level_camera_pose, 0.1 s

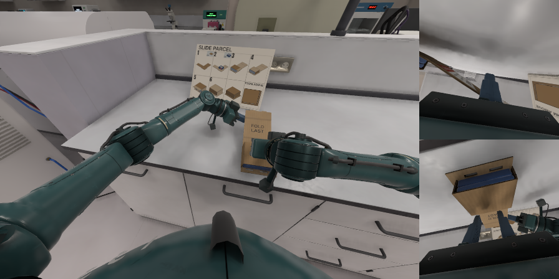R 175 317 314, 13 63 77, -99 0 17, 36. L 166 351 500, 88 47 4, -5 0 100, 0. Base. Camera 1302, 0 68 74, 100 0 0
R544579328513563577401500517036 L541588375588547504495500600000 B500500500

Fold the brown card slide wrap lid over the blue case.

R543582324513562577401500517036
